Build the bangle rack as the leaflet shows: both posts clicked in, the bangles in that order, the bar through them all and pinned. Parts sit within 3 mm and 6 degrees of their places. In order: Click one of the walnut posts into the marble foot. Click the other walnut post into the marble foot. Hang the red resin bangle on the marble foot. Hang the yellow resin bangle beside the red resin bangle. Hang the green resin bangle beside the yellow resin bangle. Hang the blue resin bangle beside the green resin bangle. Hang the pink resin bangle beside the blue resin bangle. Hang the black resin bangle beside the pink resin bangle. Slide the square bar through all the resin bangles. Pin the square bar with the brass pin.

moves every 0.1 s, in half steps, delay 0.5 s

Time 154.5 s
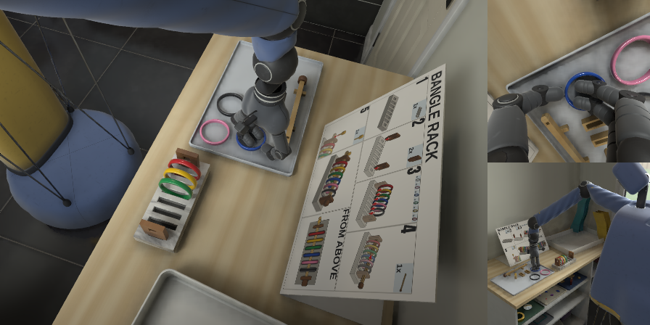C560 R519668357500600500432500573015t500481659i515518660m485518660e445523302

Rt500505500i500495500m500495500
Rt500499500i500498500m500499500
Rt500500499i500499499m500498499
Rt500502498i500498498m500497498
Rm500498498
Ri500498499m500497499
Rt500503499
hold
Rm500498499
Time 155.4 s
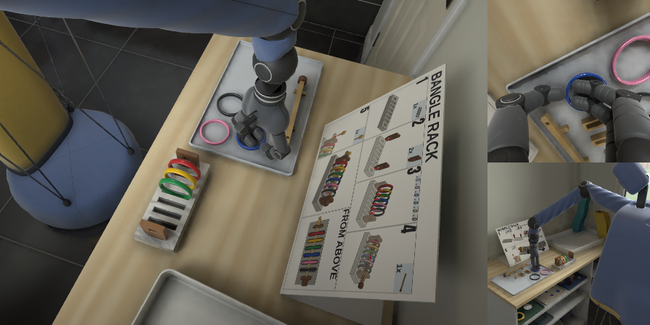C560 R519667357500600500432500573009t500483659i515514661m485515661e445523302

R498496504i500497499
hold
hold
hold
R499496502
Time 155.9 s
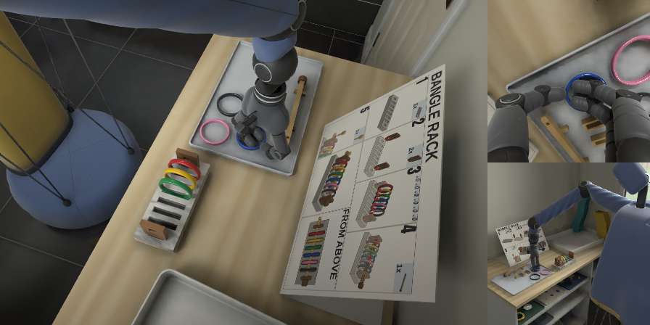C560 R519668357500600500432500573008t500484658i515514660m485514660e445523302

R499492502
R499490502
R499488502
R498484504
R498480504
R499480502
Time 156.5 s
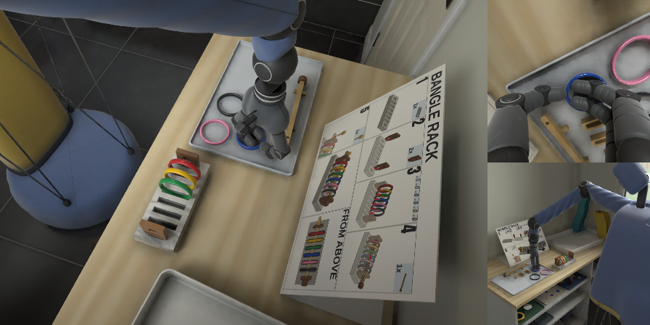C560 R519667357500600500432500573007t500484658i515514660m485514660e445523302

R499482502
R499484502
R499484502
hold
R499494502
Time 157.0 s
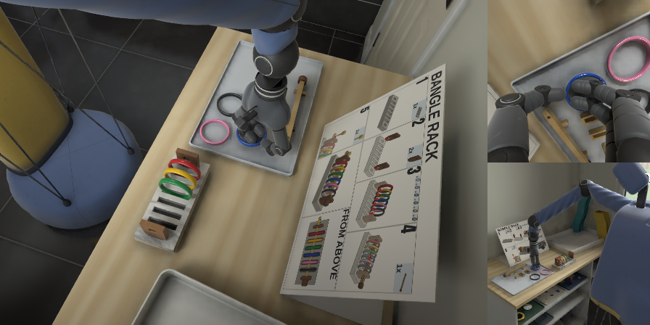C560 R519664357500600500432500573007t500484658i515514660m485514660e444521301

hold
hold
R500494509
R503492517
R508488529
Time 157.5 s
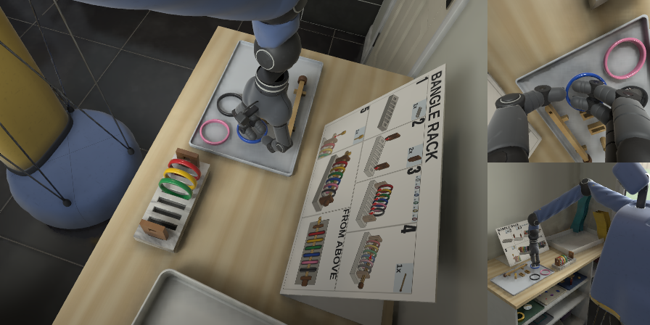C560 R519661357500600500432500573007t500484658i515514660m485514660e444519301

R512488539
R518490554500502500500
R522492563e529508550
R522496567500504500500
R521502566500504500500
R512512547
R504520522
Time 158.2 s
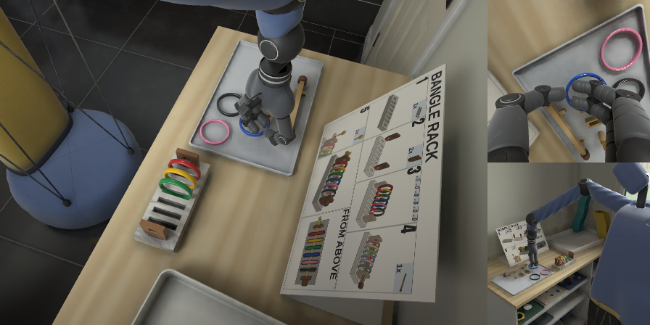C560 R521659362500600500432500573007t500484658i515514660m485514660e446519304

R500520509
R498516504
R498510504
R499506502
hold
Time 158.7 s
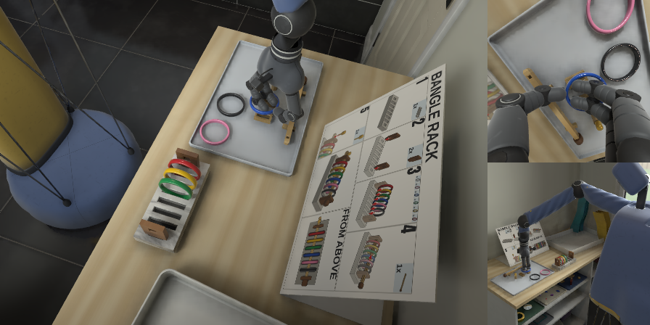C560 R527660378500600500434500575007t500484658i515514660m485514660e453521316

hold
hold
Rt500501499i500499499
Rt500499500i500499500m500499500
Rt500498500i500502500m500502500
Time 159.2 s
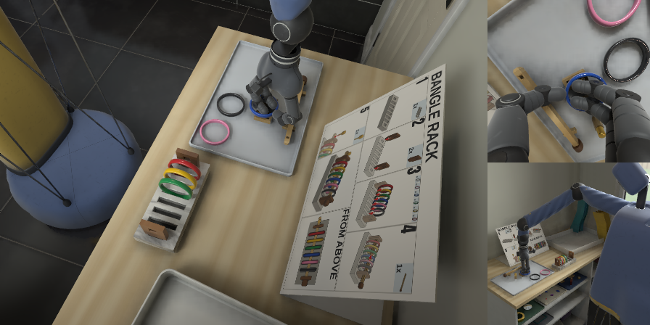C560 R527664379500600500434500575007t500484658i515514660m485514660e454525317

Rt500497500i500503500m500503500
Rt500497500i500504500m500504500
Rt500498500m500504500
Ri500502500m500502500
hold
hold
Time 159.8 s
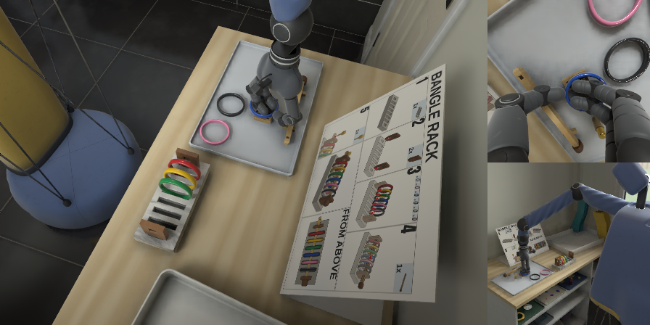C560 R527664379500600500434500575008t500483658i515514660m485514661e454525317

R499496502
R499492502
R498490504
R499488502t500499500e502494505
R500482500
R497474501504502496500t500493500i500507499m500507499
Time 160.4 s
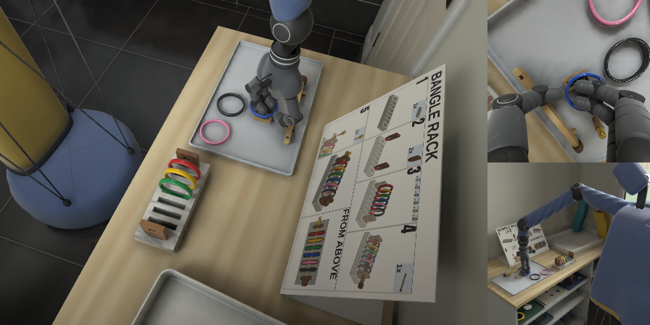C560 R527664379500600500434500575016t500480658i515518660m485519661e454525317

R494468504512502486500i500507500
R489466504520500479500t500493500i500507500m500507500
R486470506524500474500t500489502i500511500m500511500
R487476509526500471500t500494500i500506500m500506500
R490480511526500471500t500491504i500512507m500512507e434530400
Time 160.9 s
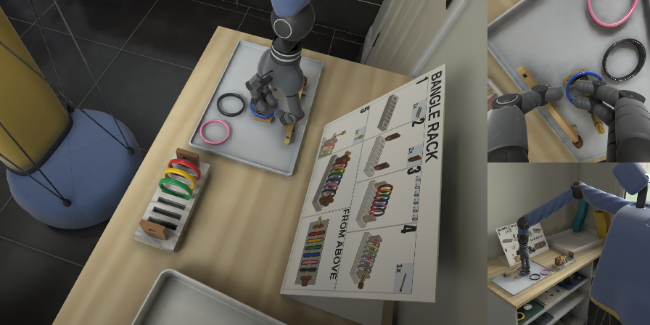C560 R527661379500600501434500575017t500480658i515518660m485519661e453522317

R491484509528502471500t500497500i500503500m500503500
R489492508531506473500t500495505i500510510m500510510
R487500507533508474500t500494508i500509511m500509511e428566412
R490502506532508476500t500488515i500508512m500508512
R489506508532508476500t500493508i500504505m500503505
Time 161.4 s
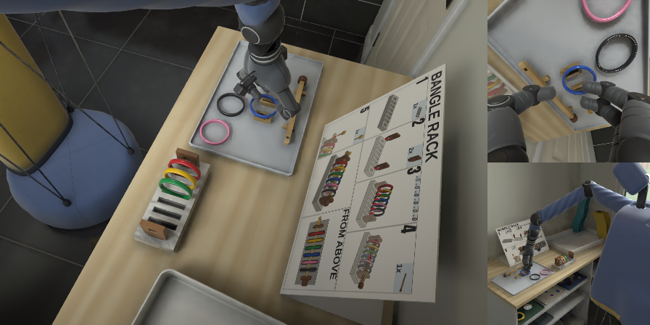C560 R525654380522596518435501576042t500467659i515531660m485531660e441523296

R489510508532508476500t500493507i500506504m500506504
R489514508531508478500t500499502i500504503m500504503
R492520507529508479500t500496502i500506502m500506502
R495524506520506483500
R496522504t500496500i500502500
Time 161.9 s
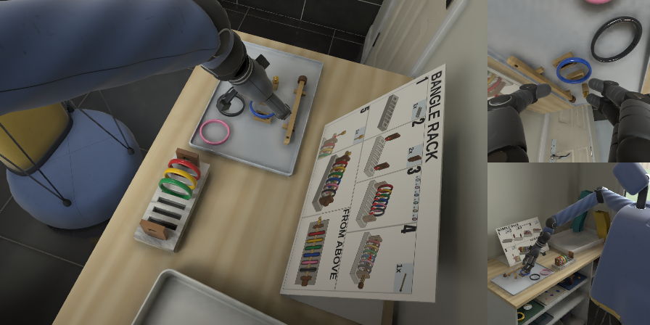C560 R524653382542583538438496579064t500458669i515544674m485544674e424535274

R500514504504500497500t500497500
R499510502
R499504502
hold
R499500502
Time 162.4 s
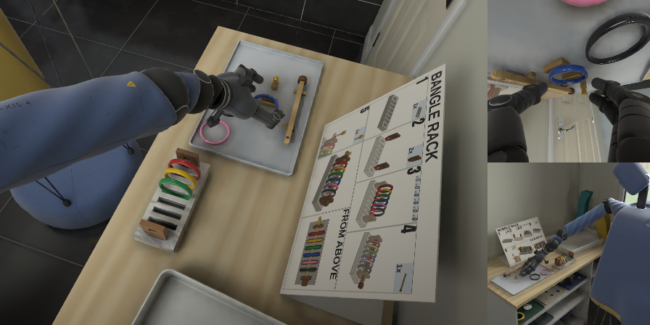C560 R522657384559562552442487581079t500450676i515551678m485551678e409556263

Re502498501
hold
hold
hold
R499500502t500501500i500499500m500499500
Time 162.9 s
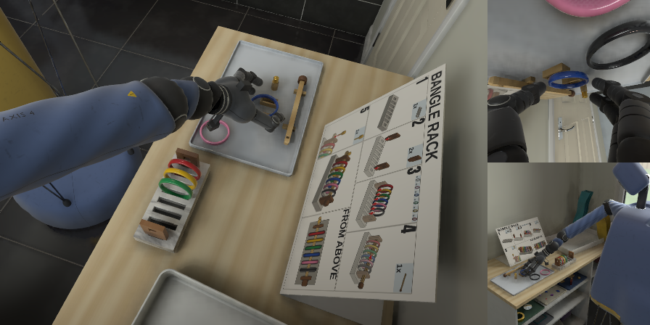C560 R522659384559562552442487581082t500447676i515551678m485551678e408559263

R499502502
R499502502
R499502502t500504500i500497500m500497500
R499504502t500502500i500498500m500498500
R499504502t500503500i500498500m500497500
R499504502t500500501m500499500
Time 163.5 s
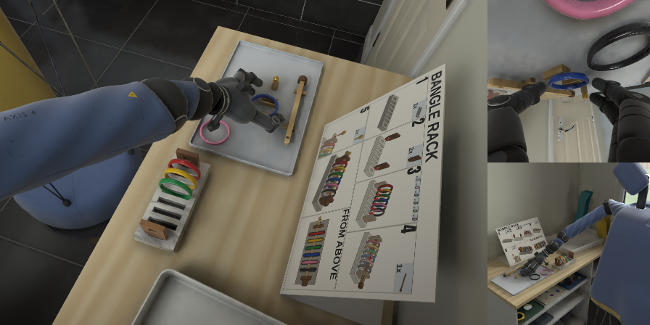C560 R522660384559562552442487581082t500447676i515551678m485551678e409558263

hold
R498500504t500499500
hold
hold
Rt500504496i500496497m500496497
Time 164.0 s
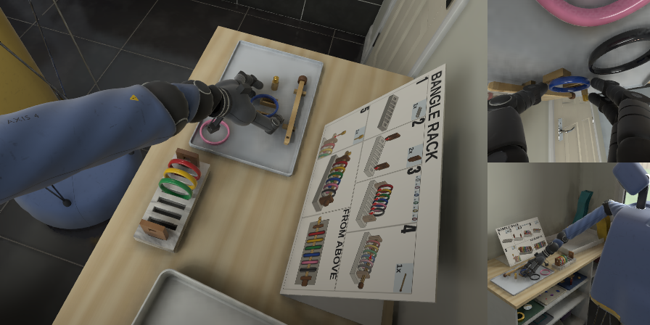C560 R523661384559562552442487581077t500450676i515549678m485549678e409559263

Rt500505496i500495496m500495496
Rt500506494i500495494m500495494
Rt500503500i500498500m500498500
Rt500505502i500496502m500498502
Rt500507502i500493502m500497502
hold
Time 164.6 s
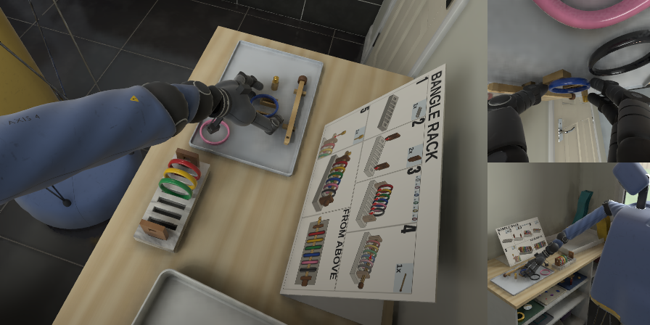C560 R523662384559562552442487581071t500452675i515546677m485546676e409560263

Rt500506498i500492498m500497499
hold
hold
R499494502
R499490502i500491499
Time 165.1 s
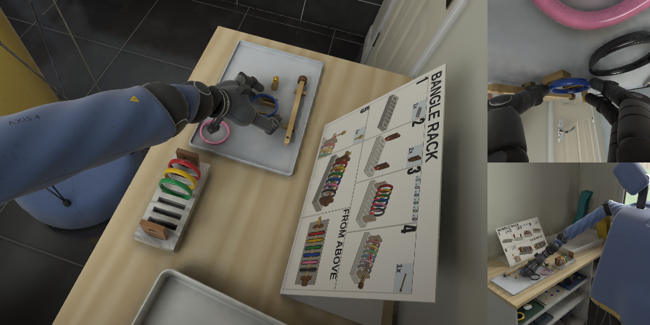C560 R523662384559562552442487581065t500456674i515546676m485541675e409560263

R499484502
R499476502
R497462501
R494448499e490468488
R491438496502502501500
R488436492503504504500
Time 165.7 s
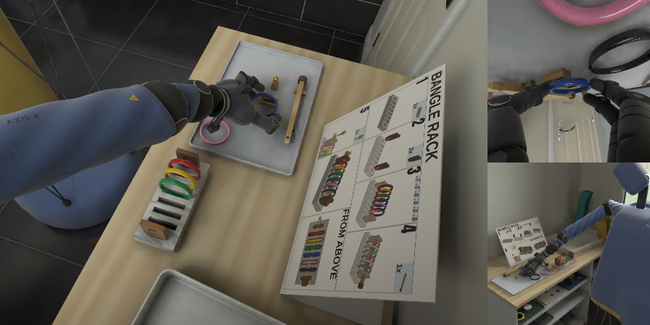C560 R523661384559562552442487581064t500456673i515546675m485539674e409559263

R483446480508512511500e474468480
R476460472513520518500
R473476469516524521500
R473488469515526523500
R475490470515526523500
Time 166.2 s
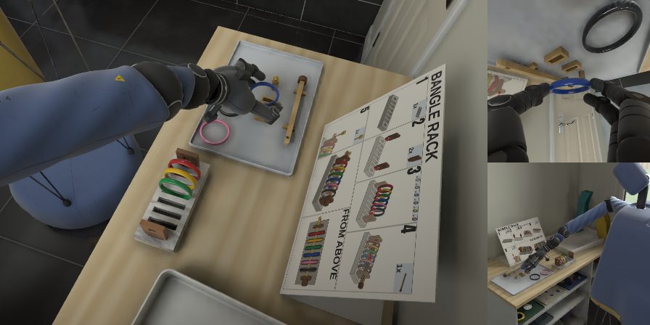C560 R521649383559561552443486581064t500456673i515546675m485539674e406553261

R475490470518524522500
R475492470518524522500e469492482
R473492469516526521500
R472490470515526523500
R472490470515526523500
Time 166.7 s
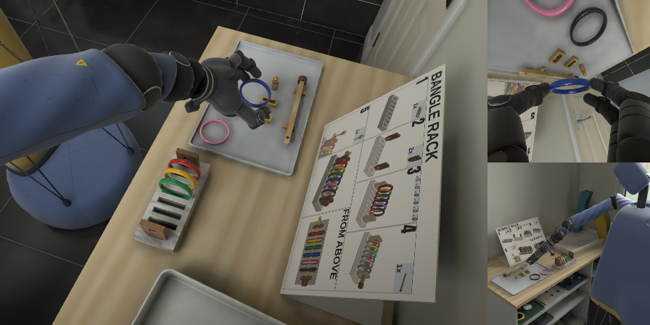C560 R515642375559565548464467587064t500456673i515546675m485539674e398548255

R475488470516524521500
R475490470518524522500
R476490468517526524500
R477490470515526523500e473490487
R478492469516526521500
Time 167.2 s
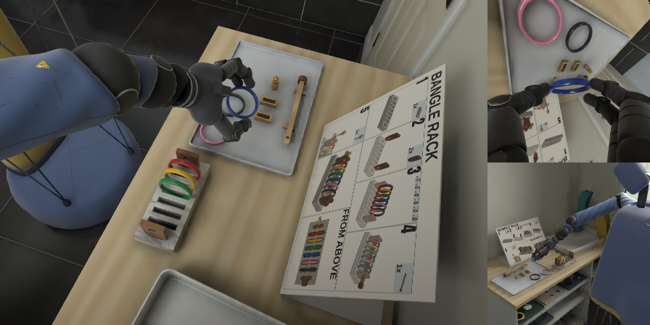C560 R508640365556569545494448585064t500456673i515546675m485539674e390546251

R478494469516524521500
R478492469516524521500
R478492469515524523500e470492487
R477490470517526524500
R477490470517526524500
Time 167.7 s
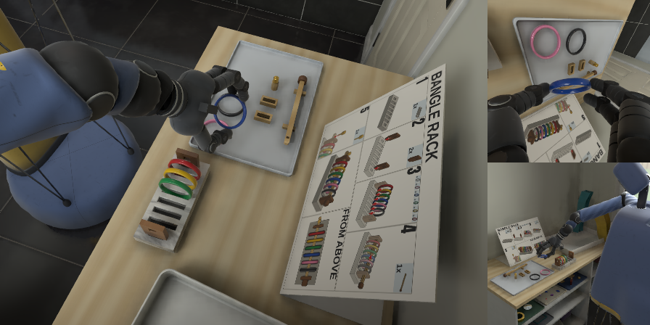C560 R501638356552573544526437574064t500456673i515546675m485539674e382544247

R475492470516524521500
R476490468516524521500e468494488
R473490469516526521500
R474490471515526523500
R475494470515524523500
